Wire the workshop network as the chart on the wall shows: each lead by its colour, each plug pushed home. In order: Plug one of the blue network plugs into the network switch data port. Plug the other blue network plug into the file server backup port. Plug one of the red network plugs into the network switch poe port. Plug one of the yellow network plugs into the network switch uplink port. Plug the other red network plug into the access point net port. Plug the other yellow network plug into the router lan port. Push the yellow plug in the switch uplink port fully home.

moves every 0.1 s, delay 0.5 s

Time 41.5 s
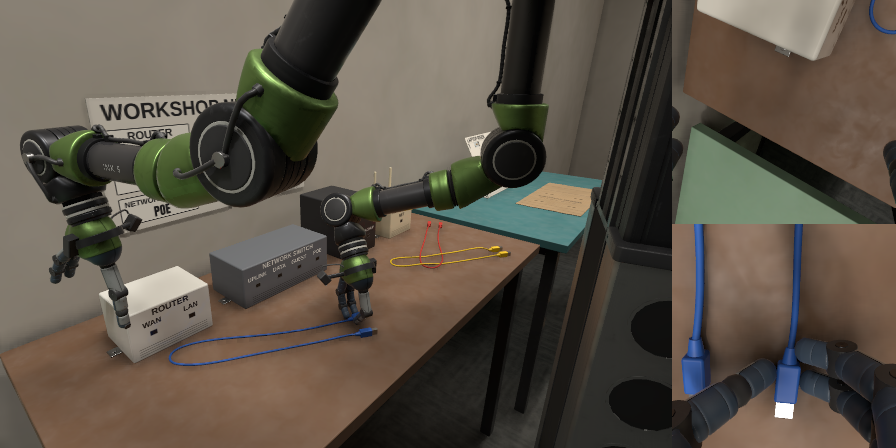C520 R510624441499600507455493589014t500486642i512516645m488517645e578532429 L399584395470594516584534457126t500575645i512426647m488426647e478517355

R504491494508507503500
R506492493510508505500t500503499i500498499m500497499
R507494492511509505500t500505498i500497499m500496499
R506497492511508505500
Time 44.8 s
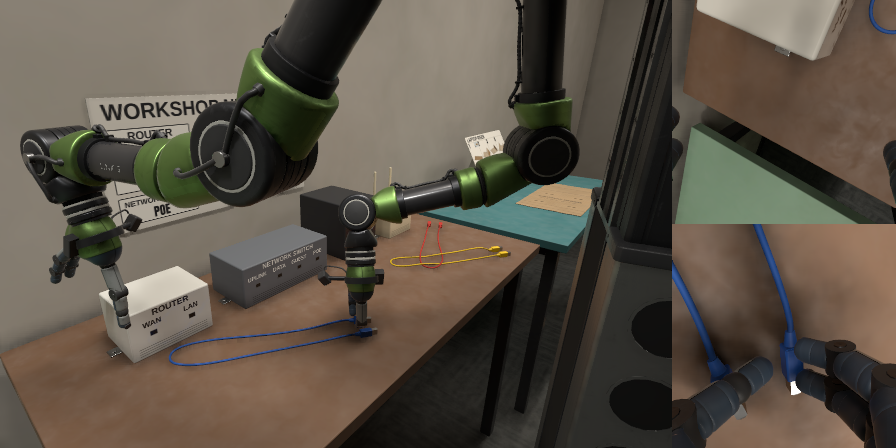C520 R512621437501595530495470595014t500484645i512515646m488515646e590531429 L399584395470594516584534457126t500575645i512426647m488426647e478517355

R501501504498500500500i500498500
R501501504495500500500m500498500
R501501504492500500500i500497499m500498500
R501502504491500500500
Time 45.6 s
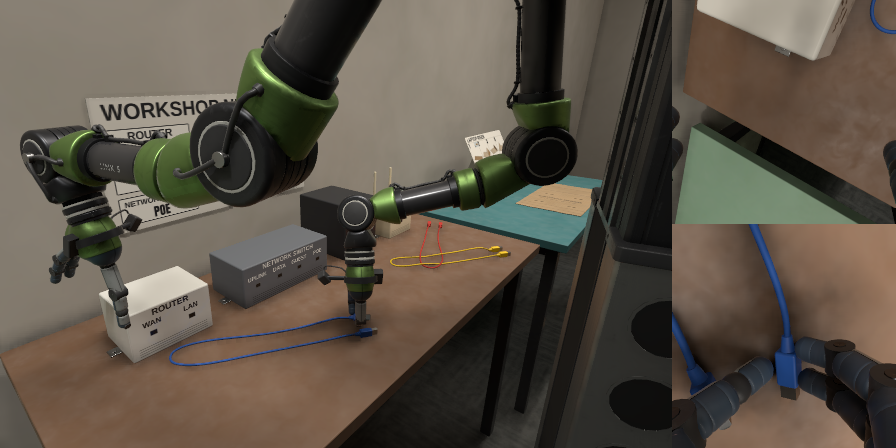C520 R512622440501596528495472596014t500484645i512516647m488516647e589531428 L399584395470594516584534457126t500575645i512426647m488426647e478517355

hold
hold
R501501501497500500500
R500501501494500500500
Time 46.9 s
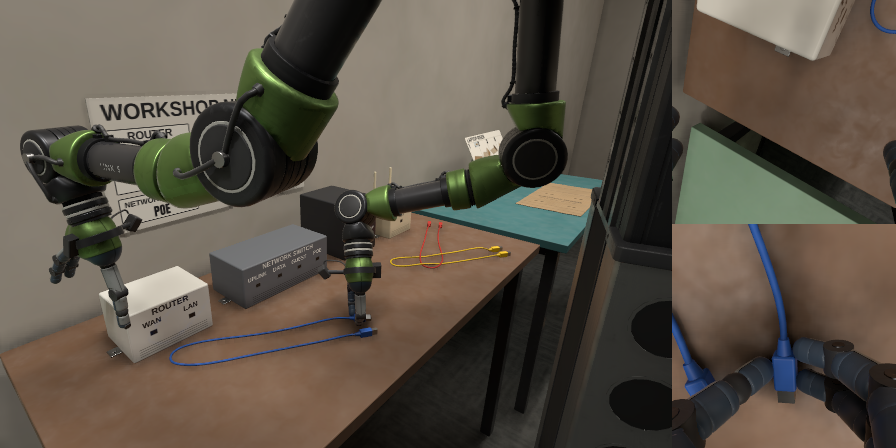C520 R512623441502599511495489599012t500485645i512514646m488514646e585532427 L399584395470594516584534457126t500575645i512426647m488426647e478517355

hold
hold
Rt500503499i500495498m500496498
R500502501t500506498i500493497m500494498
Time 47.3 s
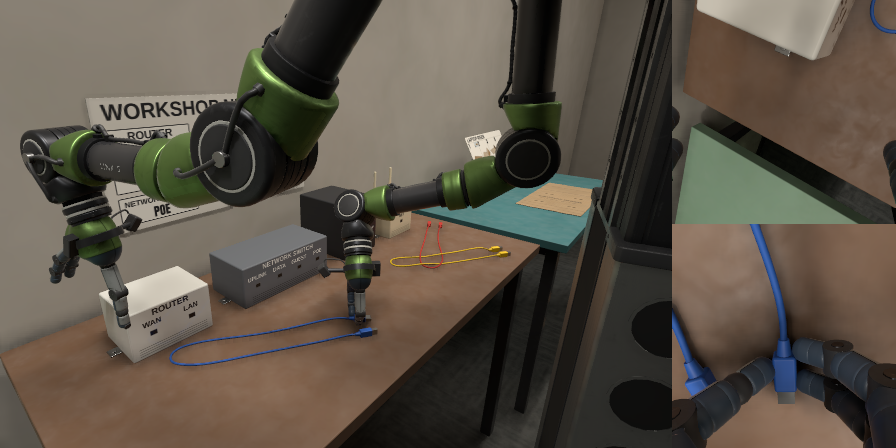C520 R512623441502600506495494600011t500486645i512514647m488514646e583532427 L399584395470594516584534457126t500575645i512426647m488426647e478517355

hold
R501501501m500494498
R501498501
R501496501
R501491501
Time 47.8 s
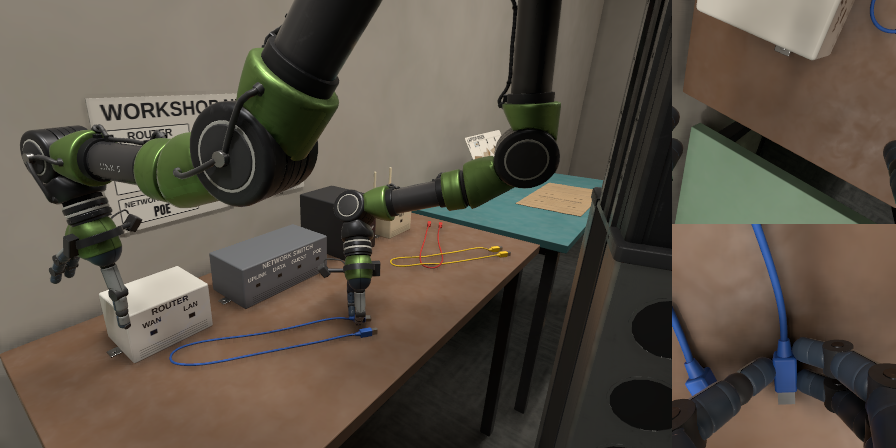C520 R512624441502600505495495600011t500486644i512514646m488514646e583532427 L399584395470594516584534457126t500575645i512426647m488426647e478517355

R500487500500499500500
R499486501500495500500
R497486501500491500500
R494488503500487499500
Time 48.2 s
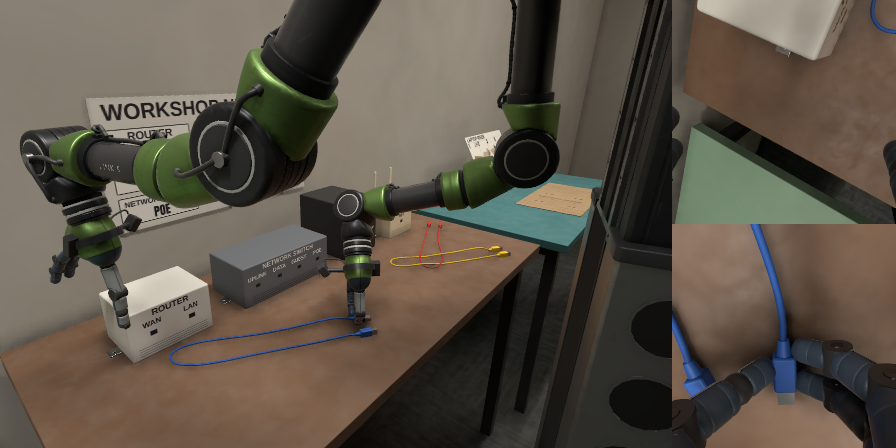C520 R512623442502600506495494600010t500486644i512514646m488514646e584532427 L399584395470594516584534457126t500575645i512426647m488426647e478517355

R491491505500483499500
R489493506500480499500
R489494507500478499500
R489494507500478499500
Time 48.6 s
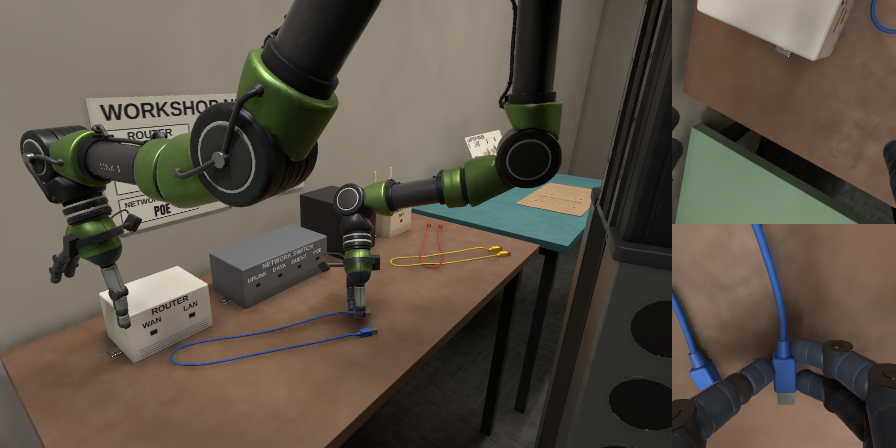C520 R511619442501600506489494599010t500486644i512514646m488514646e584532426 L399584395470594516584534457126t500575645i512426647m488426647e478517355

R489494507500478499500
R488494507500478499500
R489495507500478499500
R489495507501478500500
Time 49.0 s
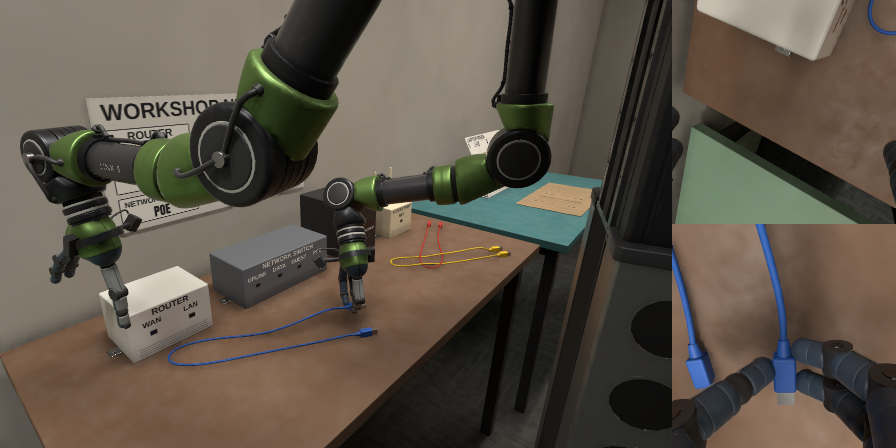C520 R508617444501600506468495594010t500486644i512514646m488514646e579532429 L399584395470594516584534457126t500575645i512426647m488426647e478517355

R490495506502478502500
R490495505503478503500
R490496505503478504500
R491497505503478504500
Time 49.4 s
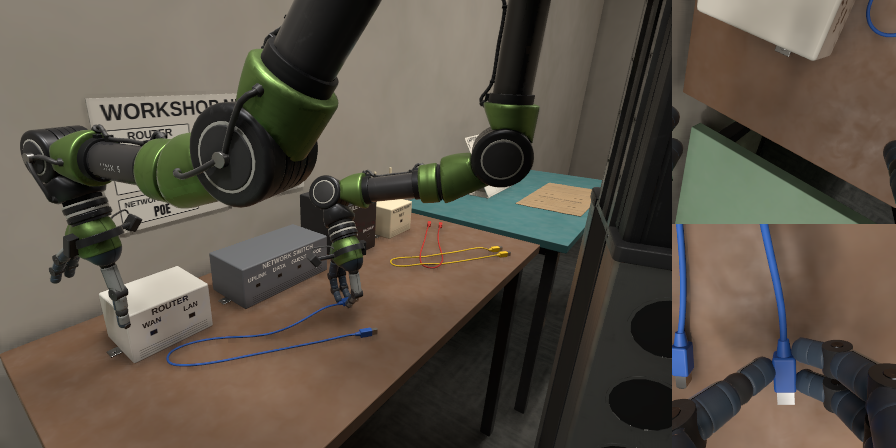C520 R504615446500600506448495585010t500486644i512514646m488514646e573532431 L399584395470594516584534457126t500575645i512426647m488426647e478517355

R490498505503478504500
R491499505503478503500
R491500505503477502500
R491500505503477501500
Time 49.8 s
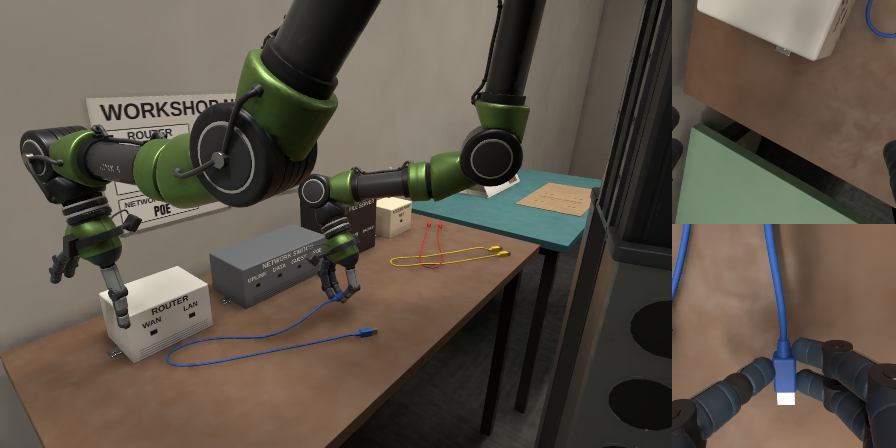C520 R501614448496600508429492570010t500486644i512514646m488514646e570532432 L399584395470594516584534457126t500575645i512426647m488426647e478517355

R491500504502476501500
R491499504502476500500
R491499504502476499500
R491499505502476498500
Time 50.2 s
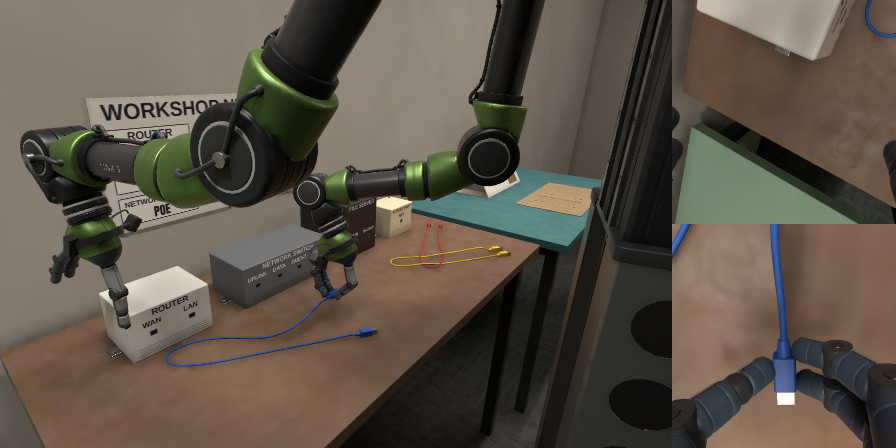C520 R497614451490599510412486546010t500486644i512514646m488514646e568532432 L399584395470594516584534457126t500575645i512426647m488426647e478517355

R491499505502476496500
R491499505502476495500
R490498506502477495500
R491499506501478494500
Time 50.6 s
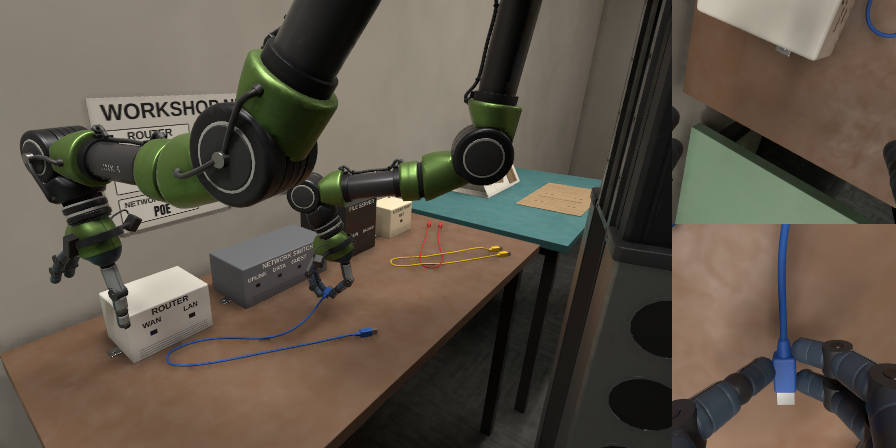C520 R494614452487599509404486524010t500486644i512514646m488514646e565532432 L399584395470594516584534457126t500575645i512426647m488426647e478517355

R490499505501478493500
R490499505500479492500
R490499504500479493500
R491499504500479494500
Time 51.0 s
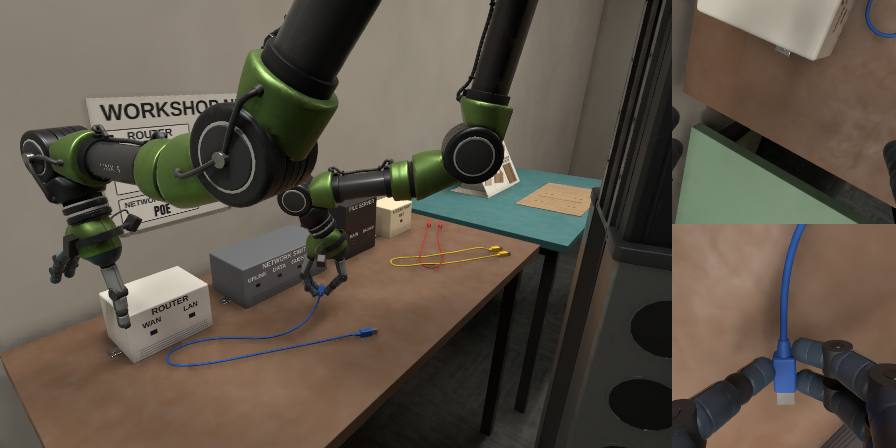C520 R490613454490599507401491494010t500486644i512514646m488514646e560531433 L399584395470594516584534457126t500575645i512426647m488426647e478517355

R491499504500478495500
R491499504501478497500
R491499505501478498500
R491499505500478499500
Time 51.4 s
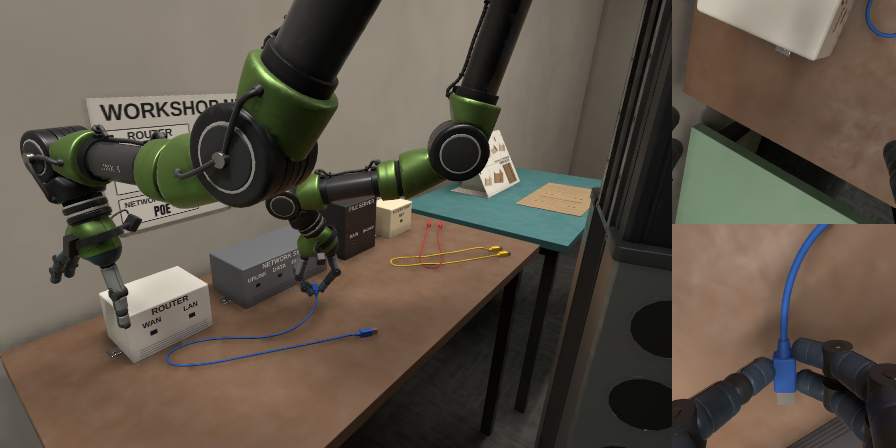C520 R487613456496600506404498474010t500486644i512514646m488514646e553530434 L399584395470594516584534457126t500575645i512426647m488426647e478517355

R491499505500478499500
R491499505500478499500
R490499506500480499500
R489499508500483499500
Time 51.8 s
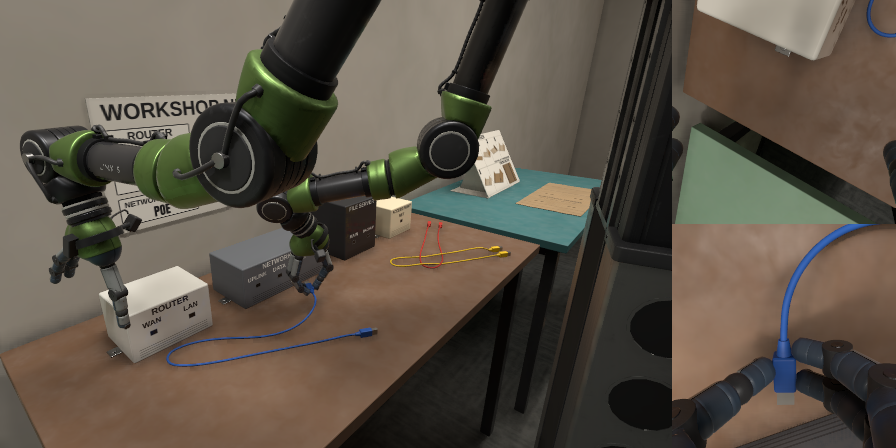C520 R483613457500600506415503448010t500486644i512514646m488514646e550529434 L399584395470594516584534457126t500575645i512426647m488426647e478517355

R488499510500488499500
R488499511500492500500
R489499511
R491500509t500505499i500493497m500494498
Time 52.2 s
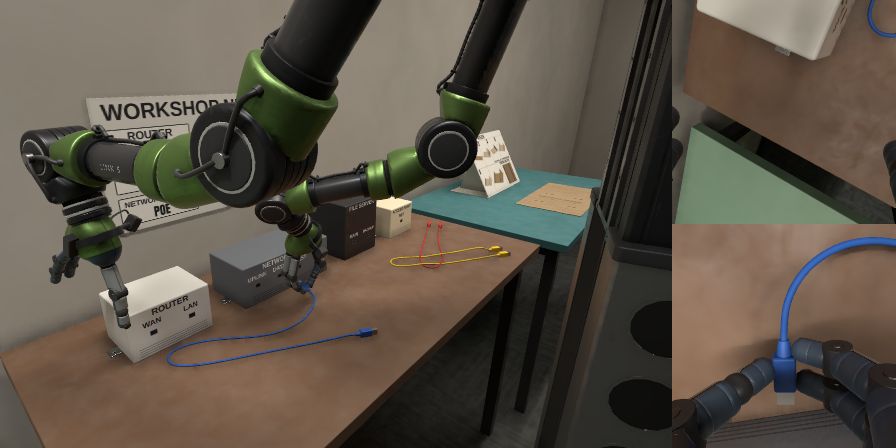C520 R481613459500600505428503431010t500486644i512514646m488514646e549529433 L399584395470594516584534457126t500575645i512426647m488426647e478517355

R493499506
hold
hold
hold
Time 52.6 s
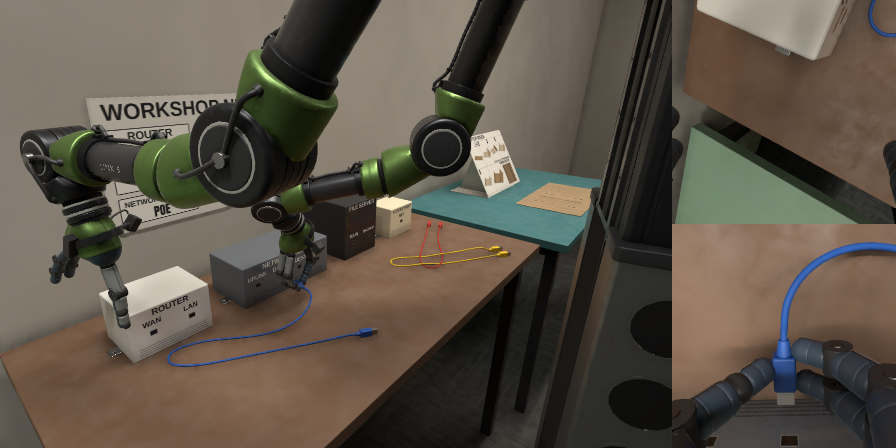C520 R476613462500600505436504423010t500486644i512514646m488514646e546528434 L399584395470594516584534457126t500575645i512426647m488426647e478517355

hold
R500499501
R498499503501500500500
R496499504502500499500
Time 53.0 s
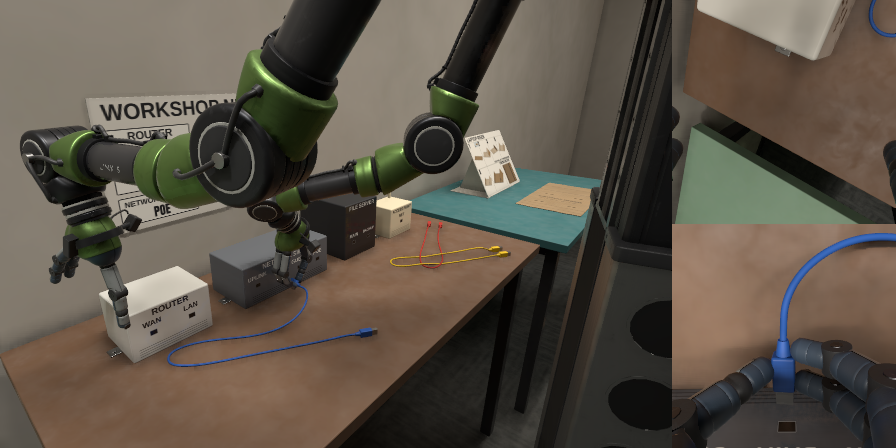C520 R474613464500600505436504423011t500485645i512513646m488513646e544527435 L399584395470594516584534457126t500575645i512426647m488426647e478518355

R495499505502499498500
R494499505502499498500
R494499506502499498500
R495498505
R496498504
R498499502501500499500
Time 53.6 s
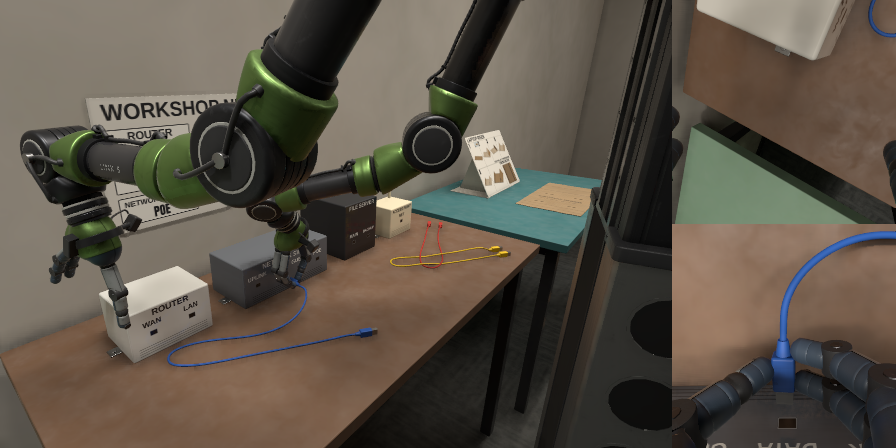C520 R473613465501600506436505423011t500485645i512513646m488513646e542527435 L399584395470594516584534457126t500575645i512426647m488426647e478517355

hold
hold
hold
Rt500507498i500494498
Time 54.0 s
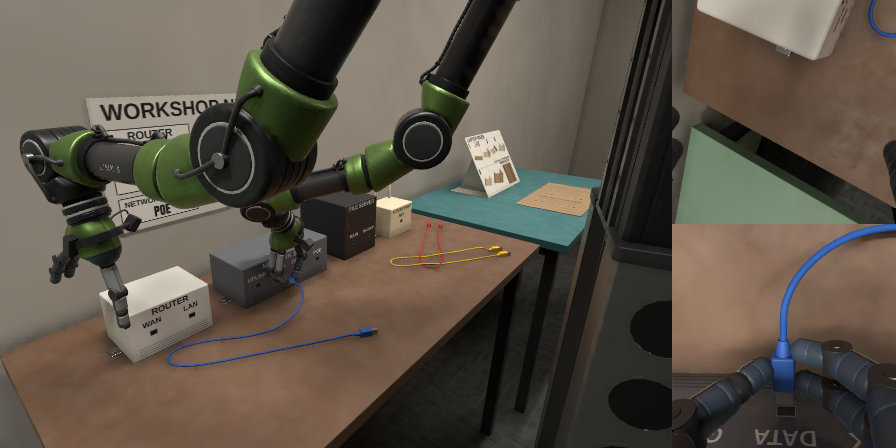C520 R471613467502600508437508423011t500485645i512513646m488513646e538525436 L399584395470594516584534457126t500575645i512426647m488426647e478518355

hold
R501499500
R500499501
R499499502
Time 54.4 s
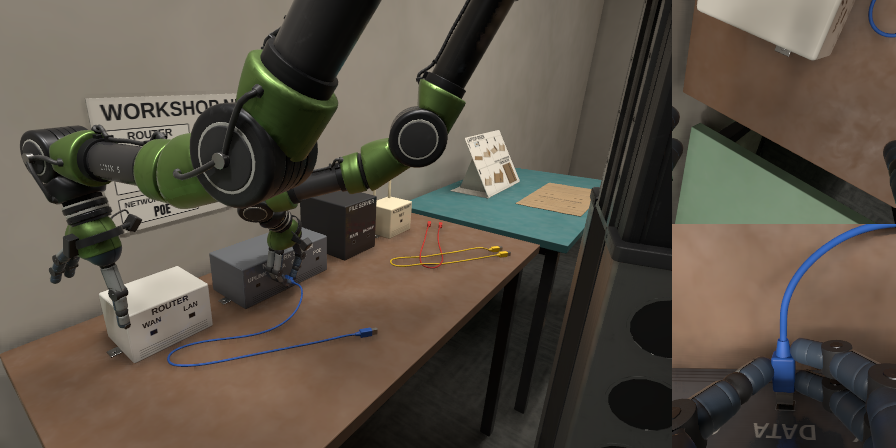C520 R471613467503600509437509423011t500485645i512513646m488513646e537525436 L399584395470594516584534457126t500575645i512426647m488426647e478518355

R499499502
R499499502t500505498i500495498m500495498
R499499502m500496498
R498499502
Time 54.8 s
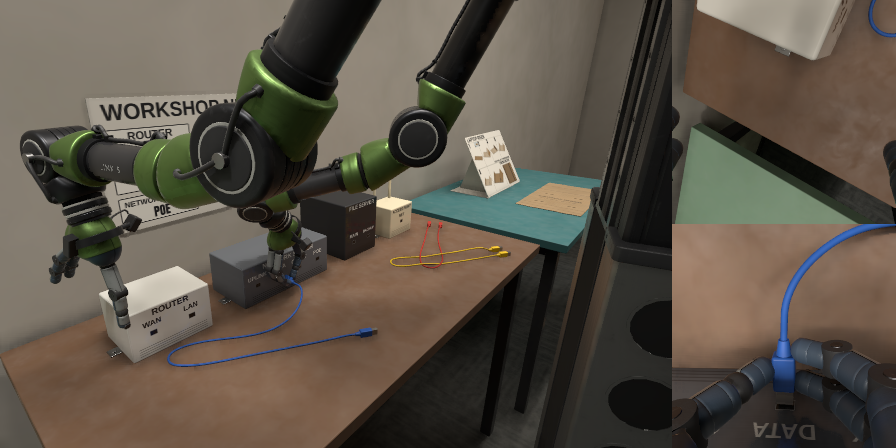C520 R471613467503600509437509423010t500485645i512513646m488513646e537525436 L399584395470594516584534457126t500575645i512426647m488426647e478518355

R498499502
R497499503t500506498i500494498m500494498
R497499503t500507498
R496499503
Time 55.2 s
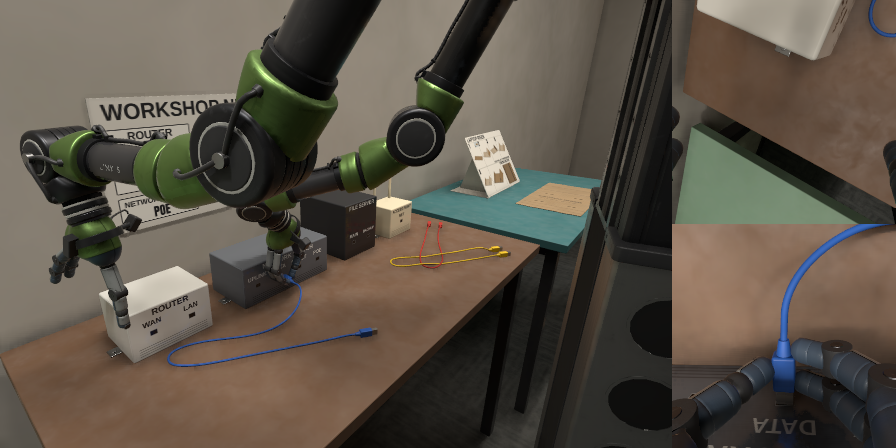C520 R470613468503600509437509423011t500485645i512513646m488513646e536524437 L399584395470594516584534457126t500575645i512426647m488426647e478518355

R496499503
R497499503
R501499500
hold
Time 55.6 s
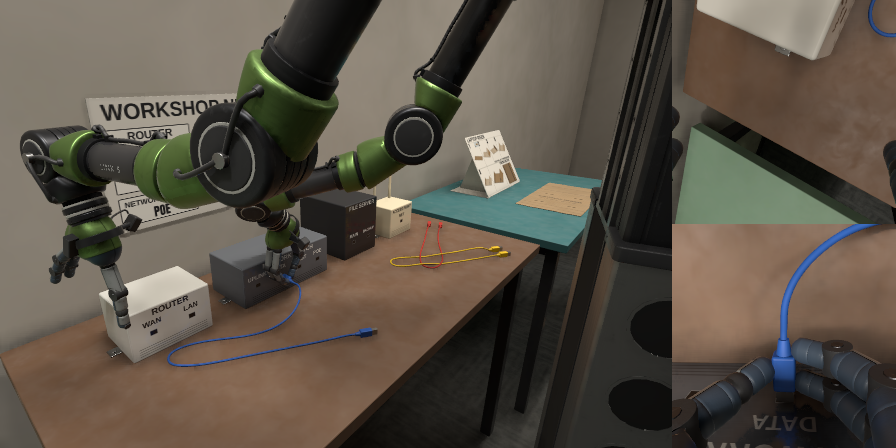C520 R469613468503600509437509423010t500486645i512513646m488513646e535524437 L399584395470594516584534457126t500575645i512426647m488426647e478517355

hold
hold
hold
hold
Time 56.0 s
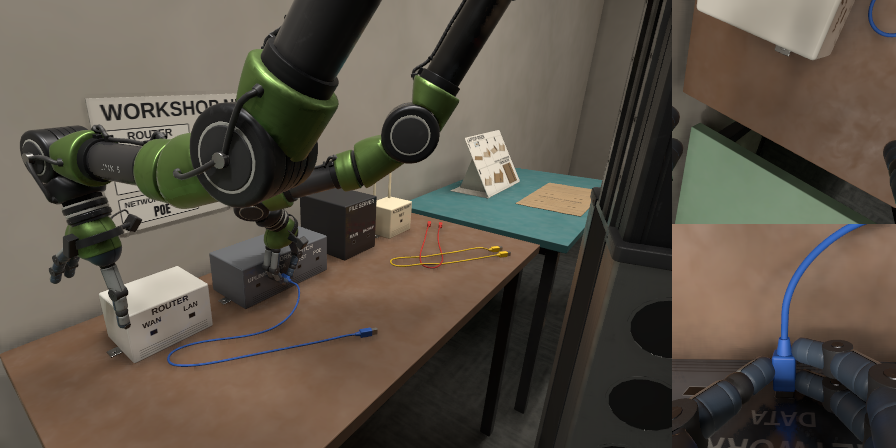C520 R469613469504600508437509423010t500486645i512514646m488513646e534523437 L399584395470594516584534457126t500575645i512426647m488426647e478517355

Rt500508497i500492498
Rt500514494i500488496m500489496
Rt500517492i500485494m500486494
hold
R500499501
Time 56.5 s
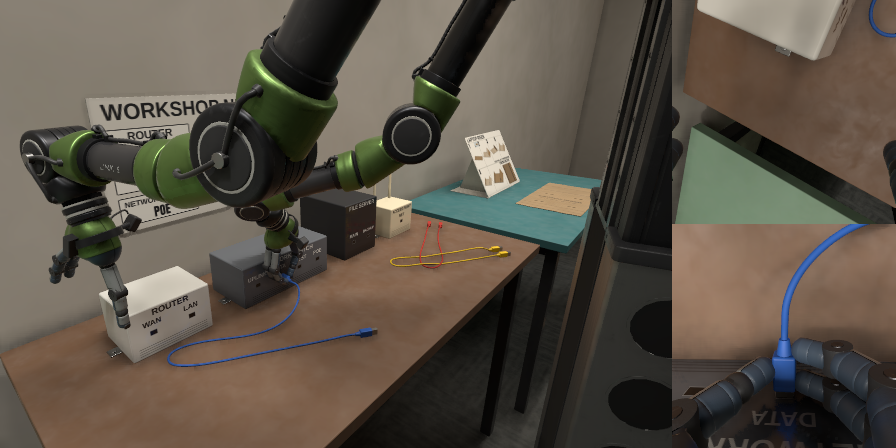C520 R469613469503600509437509423010t500486645i512514646m488513646e535524437 L399584395470594516584534457126t500575645i512426647m488426647e478517355

R499499501i500485494
R499500502
R498500502
R498500503
R497499503
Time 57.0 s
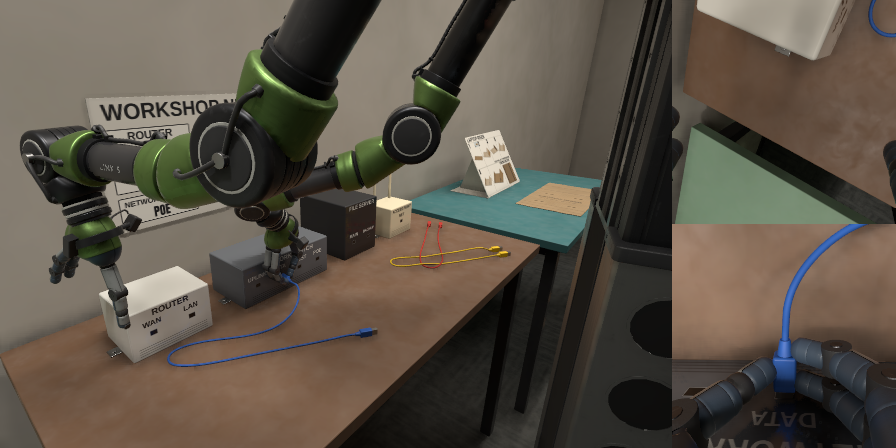C520 R469613469503600508437509423009t500487645i512513646m488513646e534524437 L399584395470594516584534457126t500575645i512426647m488426647e478518355

R497499504
hold
R496499504
hold
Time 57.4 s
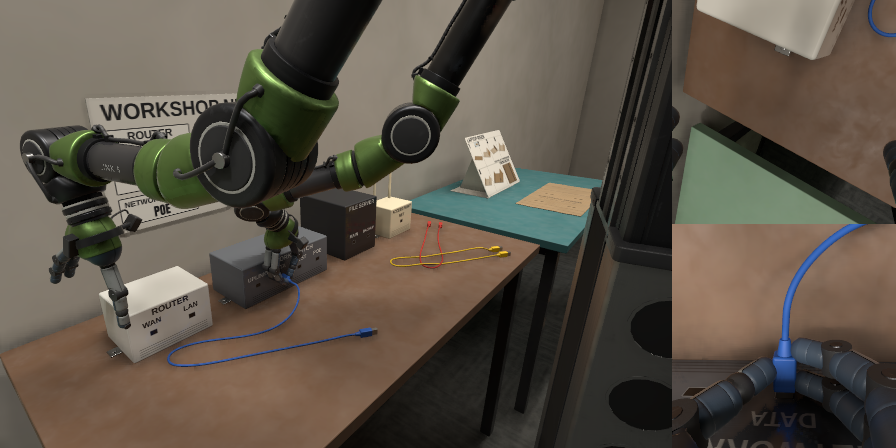C520 R469613469503600508437509423009t500487645i512513646m488512646e534523437 L399584395470594516584534457126t500575645i512426647m488426647e478517355

hold
hold
Rt500523488i500479490m500481492
R496499504t500525487i500477489m500479491
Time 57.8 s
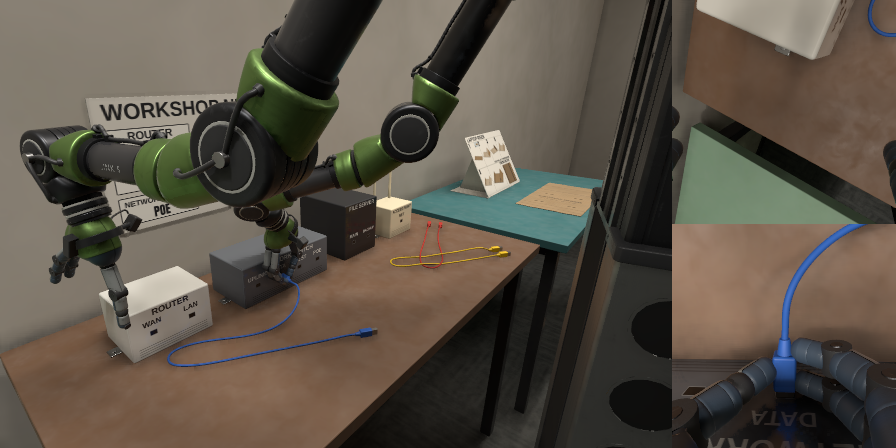C520 R469613469504600508437509423009t500487645i512513646m488513646e533523437 L399584395470594516584534457126t500575645i512426647m488426647e478517355

R495498505t500525486m500479490
hold
hold
R494499506
hold
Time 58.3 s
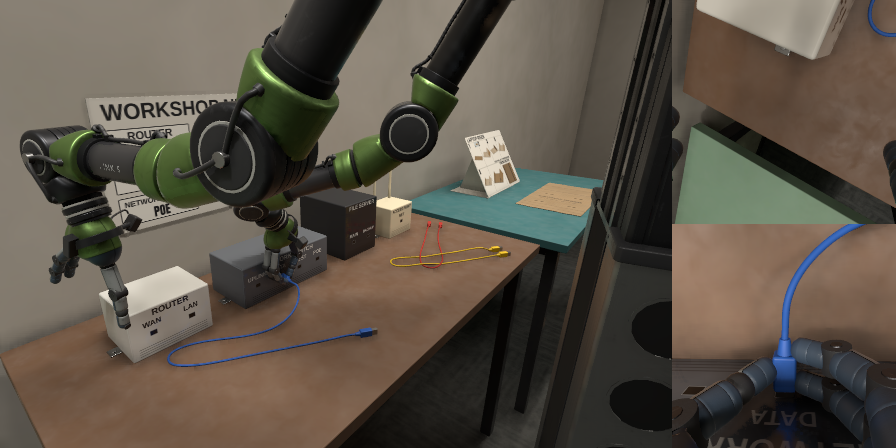C520 R469613469504600508437509423008t500487644i512513646m488512646e533523437 L399584395470594516584534457126t500575645i512426647m488426647e478517355

R494499507t500526486i500478490
R495499506
R495499506
hold
